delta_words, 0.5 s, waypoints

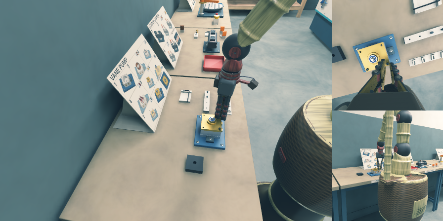R 202 531 559, -1 100 0, 43 1 90, 13. Camera 613, -3 67 74, 100 4 0

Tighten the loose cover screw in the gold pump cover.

R right 1 down 2 tipaway 0 close 13
